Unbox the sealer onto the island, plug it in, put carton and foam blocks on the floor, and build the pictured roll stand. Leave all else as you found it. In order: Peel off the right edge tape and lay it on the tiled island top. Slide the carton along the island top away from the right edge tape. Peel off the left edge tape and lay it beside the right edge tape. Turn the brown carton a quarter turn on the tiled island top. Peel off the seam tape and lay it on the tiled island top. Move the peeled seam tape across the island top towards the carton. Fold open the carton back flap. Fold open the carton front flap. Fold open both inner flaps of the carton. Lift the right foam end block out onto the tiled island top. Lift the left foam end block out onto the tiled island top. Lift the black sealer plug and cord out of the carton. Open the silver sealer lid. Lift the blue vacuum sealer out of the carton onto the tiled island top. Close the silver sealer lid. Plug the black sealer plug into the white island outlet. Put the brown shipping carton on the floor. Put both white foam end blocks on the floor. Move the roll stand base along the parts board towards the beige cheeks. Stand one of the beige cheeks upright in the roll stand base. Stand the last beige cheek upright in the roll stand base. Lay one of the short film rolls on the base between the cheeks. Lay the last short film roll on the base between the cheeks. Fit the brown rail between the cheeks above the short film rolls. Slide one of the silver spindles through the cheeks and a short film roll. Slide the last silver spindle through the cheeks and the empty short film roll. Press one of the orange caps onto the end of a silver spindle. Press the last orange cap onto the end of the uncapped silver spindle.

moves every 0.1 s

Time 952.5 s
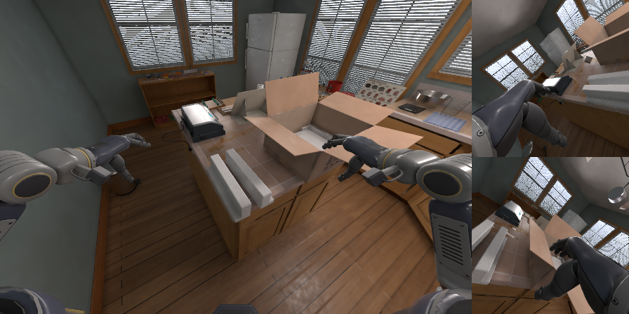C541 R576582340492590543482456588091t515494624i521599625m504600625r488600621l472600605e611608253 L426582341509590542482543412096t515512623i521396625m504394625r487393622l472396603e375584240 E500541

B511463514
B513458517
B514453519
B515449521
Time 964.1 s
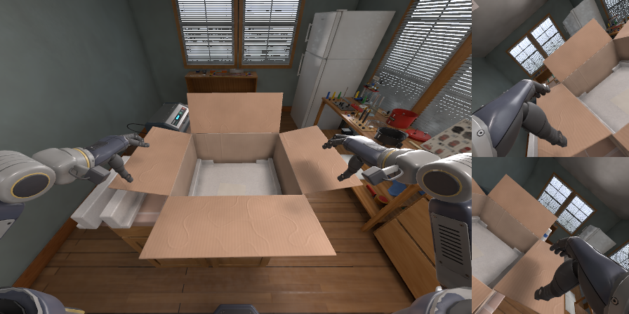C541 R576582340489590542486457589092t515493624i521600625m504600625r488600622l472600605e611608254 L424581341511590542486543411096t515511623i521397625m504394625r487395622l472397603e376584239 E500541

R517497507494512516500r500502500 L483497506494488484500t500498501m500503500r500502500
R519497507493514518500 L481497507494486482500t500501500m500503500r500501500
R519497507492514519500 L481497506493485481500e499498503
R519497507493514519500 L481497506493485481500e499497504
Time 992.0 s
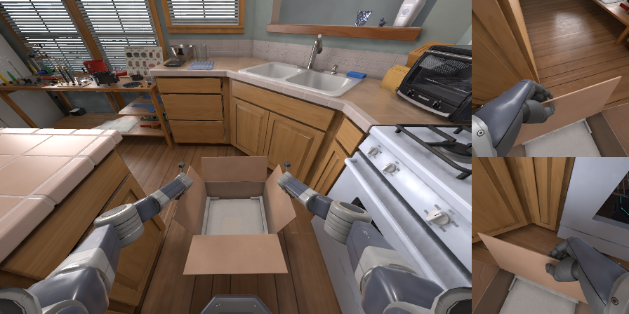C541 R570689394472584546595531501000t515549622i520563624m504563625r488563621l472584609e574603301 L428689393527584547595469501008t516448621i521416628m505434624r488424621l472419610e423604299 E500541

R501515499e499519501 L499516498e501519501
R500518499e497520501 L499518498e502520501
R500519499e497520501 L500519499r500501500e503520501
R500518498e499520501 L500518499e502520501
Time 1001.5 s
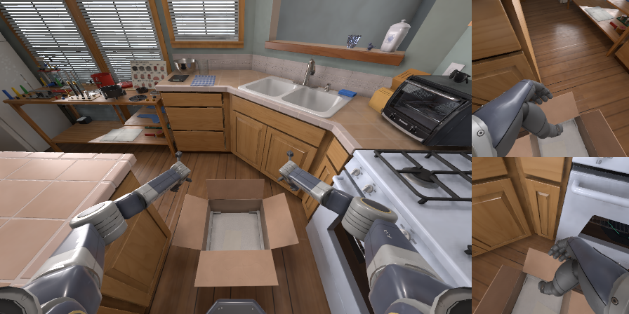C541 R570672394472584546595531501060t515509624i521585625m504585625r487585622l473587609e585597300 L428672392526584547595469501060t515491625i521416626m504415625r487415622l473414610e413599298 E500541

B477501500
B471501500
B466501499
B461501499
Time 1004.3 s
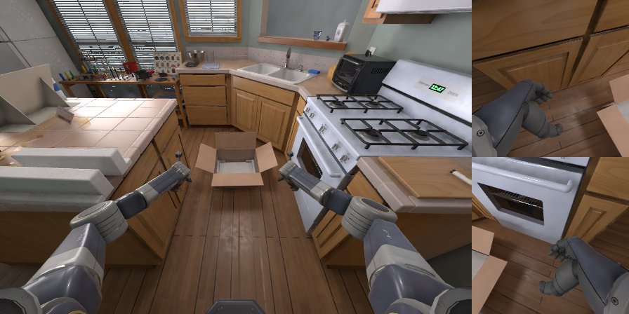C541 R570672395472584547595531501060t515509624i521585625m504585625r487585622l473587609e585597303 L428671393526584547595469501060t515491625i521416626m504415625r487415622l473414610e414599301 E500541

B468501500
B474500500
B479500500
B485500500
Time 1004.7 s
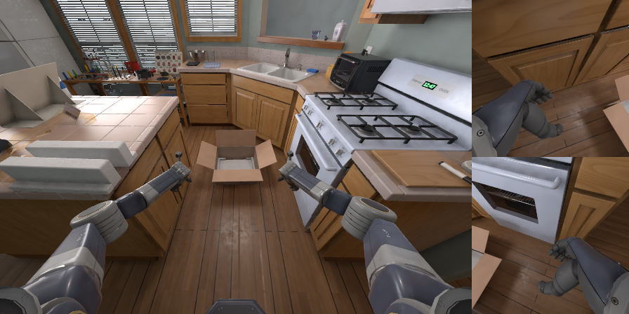C541 R570672395472584547595531501060t515509624i521585625m504585625r487585622l473587609e584597302 L428672393526584547595469501060t515491625i521416626m504415625r487415622l473414610e414599300 E500541

B491501500
hold
hold
hold
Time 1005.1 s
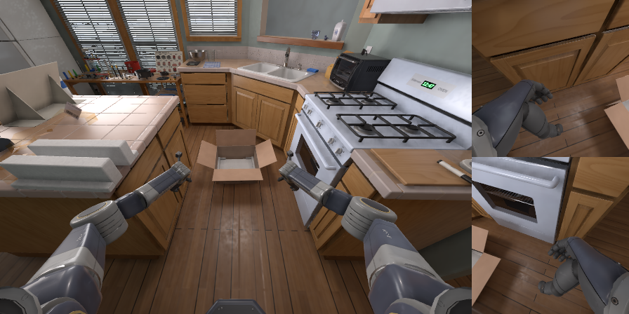C541 R570672395472584547595531501060t515509624i521585625m504585625r487585622l473587609e585597301 L428672393527584547595469501060t515491625i521416626m504415625r487415622l473414610e414599299 E500541

hold
hold
R498486493500495497500t500495500i500504500m500504500r500505500l500504499 L503487493500505503500t500505500i500495500m500495500r500495500l500495498
R496474488500490495500t500491500i500509500m500509500r500509500l500508498 L506474489500510505500t500509500i500491500m500491500r500491500l500492497
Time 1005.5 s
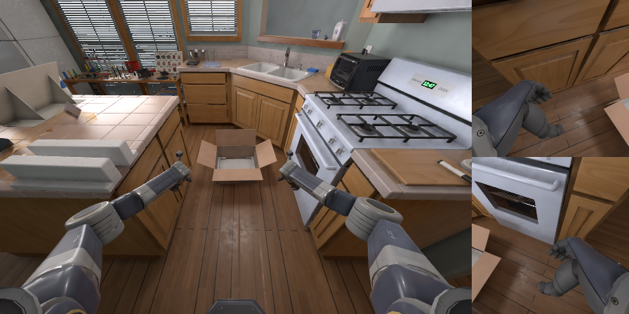C541 R569668393472585545596528506065t514507624i521587626m504587625r487588622l473589609e587597299 L429668391526585546596472496066t515493625i521413626m504412625r487412622l473412610e412599297 E500541

R494462484501486493500 L507462485501514507500
R492455481501483491500i500504500e528481490 L510454482501518509500e474483490
R492451479501481490500e527476491 L511451480501519511500e474477492
R492451478500481489500e525475491 L511451479500520511500e478476493
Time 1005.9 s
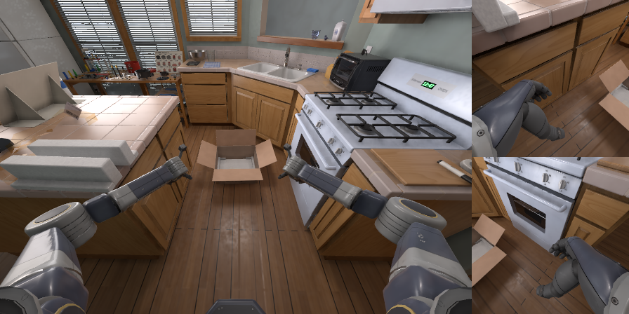C541 R566648384474588539594514532078t514501624i521593626m504593625r487593622l473595607e599589294 L433648383525588540595487470078t515500625i521407626m504406625r487406622l473408608e400592293 E500541

R491451478500481489500e521474491 L511451480500520510500l499497499e479475493
R491450479501481490500e519472491 L511450481500520510500e481473493
R491451479501481490500e518470491 L511451480500520510500e484471494
R491451479500481490500e515468491 L512451480500519510500e486469495
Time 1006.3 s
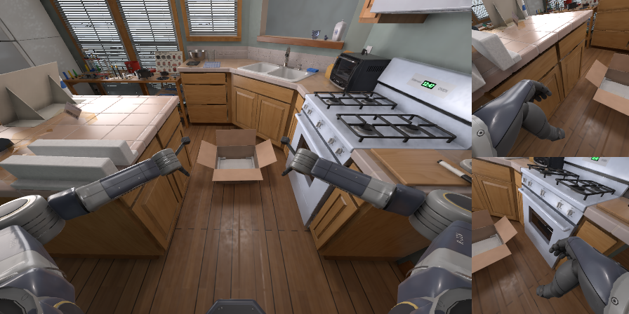C541 R563626375478592533582499558078t515501624i521593626m504593625r487593622l473595607e609576290 L437626374522592533582501443078t515500625i521407626m504406625r487406622l472406607e391579289 E500541

R491450479500481490500e514467490 L512450480501519510500e487468493
R491450479500481490500e512467489 L511450480501520510500e488468491
R491451478500481490500e511467487 L511451479500520511500e490468491
R491451478501481490500e510467485 L511451480500519510500e492469491
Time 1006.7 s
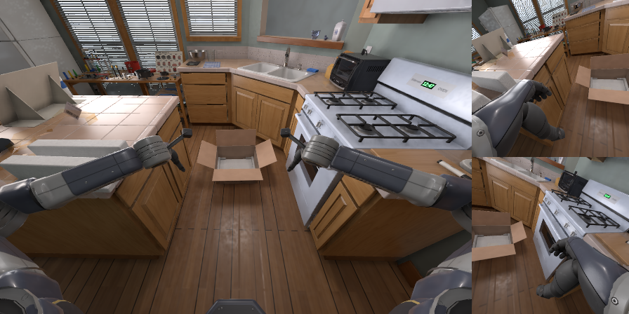C541 R559607366484595528563488576078t515501624i521593626m504593625r487593622l473595607e615561285 L442607366516594529563513423078t515500625i521407626m504406625r487406622l472405607e386565285 E500541

R491451479501481490500e508468484 L512451480500519510500e493468490
R491451479500481490500e506472484 L512451480501520510500e495468488
R491451478500481490500e505488488 L511451480501520510500e496473487
R491451478501481490500e504503493 L511450479500520510500e498489494
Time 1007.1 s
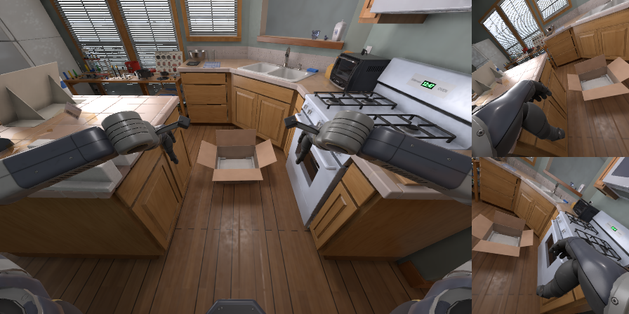C541 R555582356492596525532478592078t515501624i521593626m504594625r487593622l473595607e618550278 L447582357508596526531522407078t515500625i521407626m504406625r487406622l472405607e383551280 E500541

R492451479501481490500e502506499 L512451479500519510500e501503502
R492454479500482490500e498507506 L511454481500518510500e503505507
R493462483500485491500e496506509 L509462484500516509500e505502509
R495471487500488494500 L507471488500512506500e505502509
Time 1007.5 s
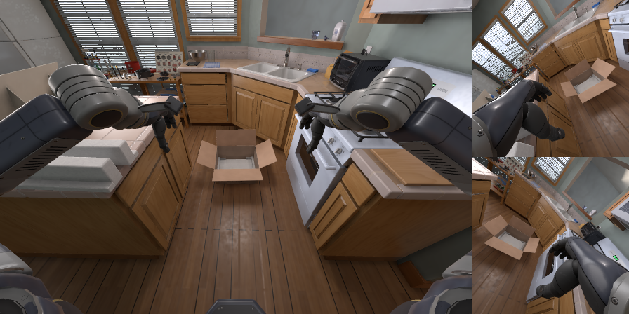C541 R552564348499597525505475597078t515501624i521593626m504594625r487593622l473595607e617553279 L451564349501597525503525403078t515500625i521407626m504406625r487406622l472405607e384552282 E500541

R497484492500494497500 L503484493500506503500e503502506
Le502501503
hold
R500500500500500500500
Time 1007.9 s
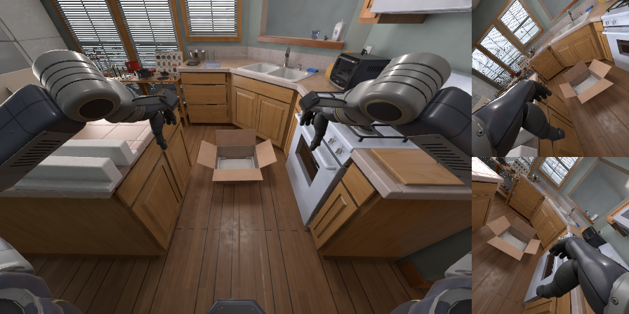C541 R552561347500597525501475597078t515501624i521593626m504594625r487593622l473595607e617551279 L452561348500597525499525403078t515500625i521407626m504406625r487406622l472405607e385552284 E500541

hold
hold
hold
L499500498
hold
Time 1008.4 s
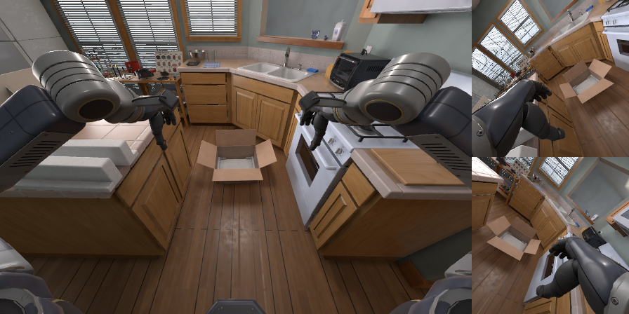C541 R552561347500597525501475597078t515501624i521593626m504594625r487593622l473595607e617551279 L452561348500597525499525403078t515500625i521407626m504406625r487406622l472405607e385552283 E500541

hold
hold
Le502507505
Le506514511
Le507518513
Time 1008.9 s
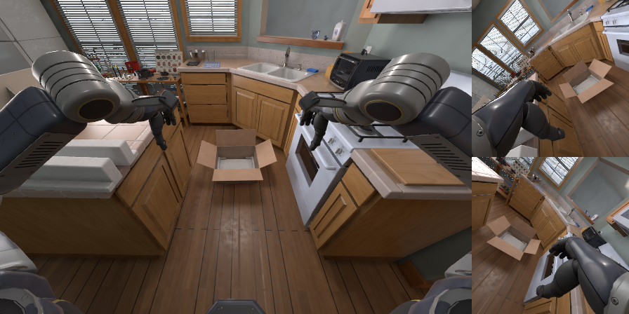C541 R552561347500597525501475597078t515501624i521593626m504594625r487593622l473595607e617551279 L452561348500597525499525403078t515500625i521407626m504406625r487406622l472405607e386555285 E500541

Le506514510
hold
hold
hold
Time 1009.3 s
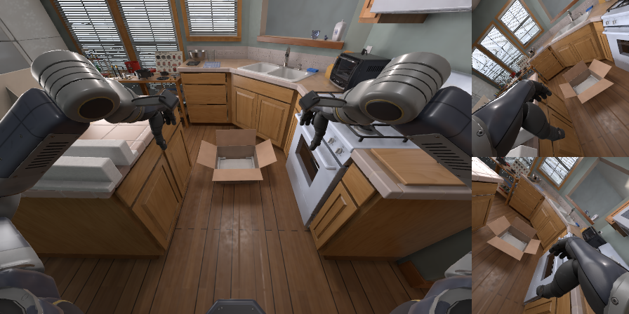C541 R552561347500597525501475597078t515501624i521593626m504594625r487593622l473595607e617551279 L452561348500597525499525403078t515500625i521407626m504406625r487406622l472405607e387559288 E500541

hold
hold
R500499499e500507504
Re496515511
Re493522516
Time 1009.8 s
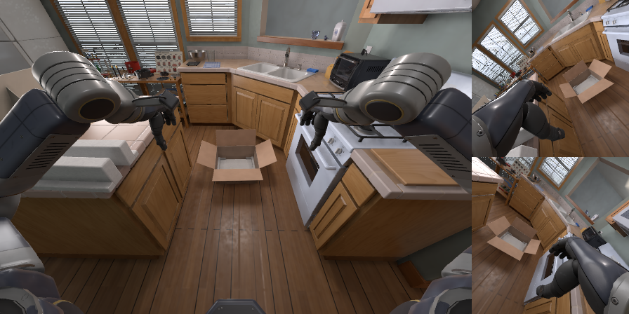C541 R552561347500597525501475597078t515501624i521593626m504594625r487593622l473595607e616554281 L452561348500597525499525403078t515500625i521407626m504406625r487406622l472405607e387559288 E500541

Re490524518
hold
Re497506505
hold
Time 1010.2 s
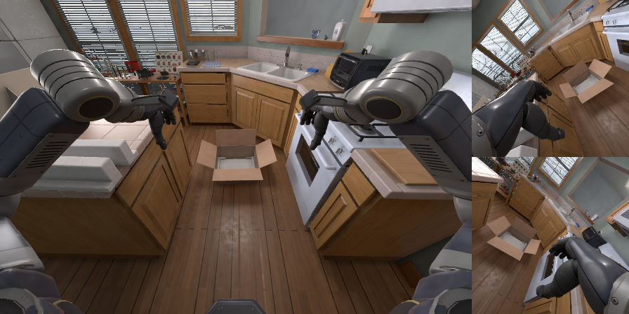C541 R552561347500597525501475597078t515501624i521593626m504594625r487593622l473595607e614561286 L452561348500597525499525403078t515500625i521407626m504406625r487406622l472405607e387559287 E500541

hold
hold
hold
B500502500
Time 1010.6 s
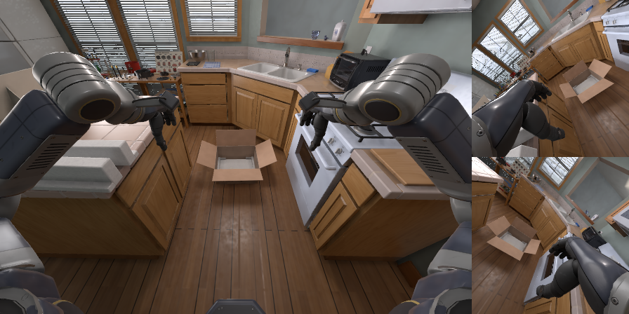C541 R552562347500597525501475597078t515501624i521593626m504594625r487593622l473595607e614561286 L452562348500597524499524403078t515500625i521407626m504406625r487406622l472405607e387559288 E500541

B500506500
B499513500
B498520500
B498526499
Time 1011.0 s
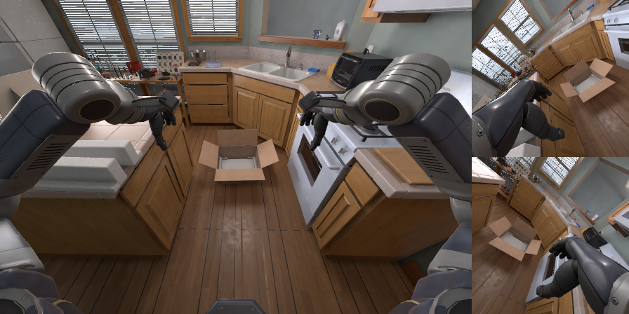C541 R551562347500597525501475597078t515501624i521593626m504594625r487593622l473595607e614561286 L451562348500597525499525403078t515500625i521407626m504406625r487406622l472405607e387559287 E500541

B498531499
B497537499
B497542499
B497547499
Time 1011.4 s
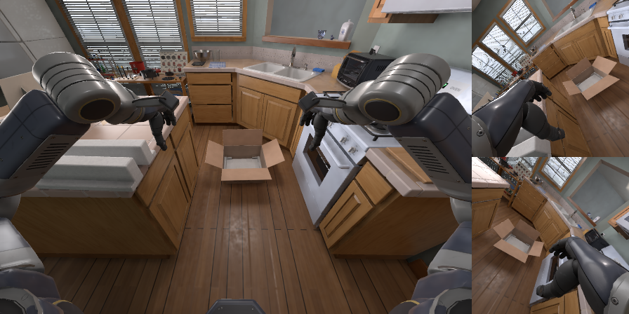C541 R552562347500597525501475597078t515501624i521593626m504594625r487593622l473595607e613561286 L451562348500597525499525403078t515500625i521407626m504406625r487406622l472405607e386559287 E500541

B496551499
B495556499
B495559499
B496562499
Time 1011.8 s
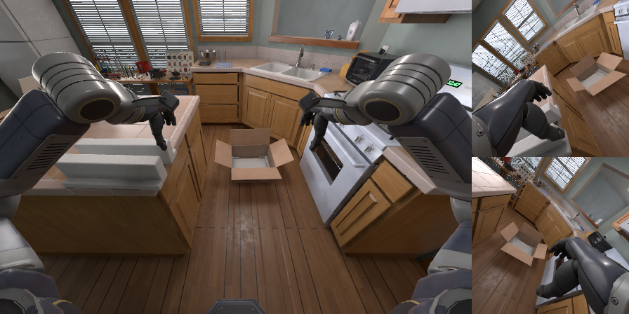C541 R552561347500597525501475597078t515501624i521593626m504594625r487593622l473595607e617561286 L452562348500597525499525403078t515500625i521407626m504406625r487406622l472405607e390559288 E500541

B496565499
B495568499
B494569499
B495570499
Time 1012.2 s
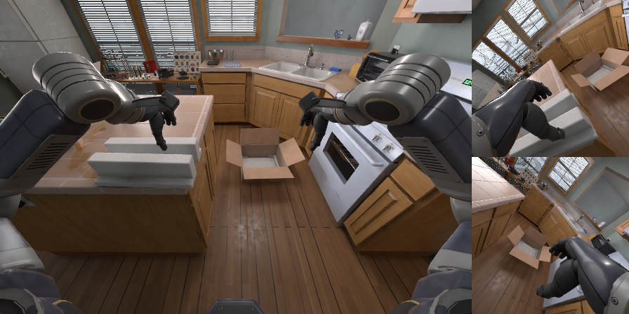C541 R552562347500597525501475597078t515501624i521593626m504594625r487593622l473595607e613561286 L452562348500597524499524403078t515500625i521407626m504406625r487406622l472405607e387559287 E500541

B495570499
B495570498
B494569498
B495568499
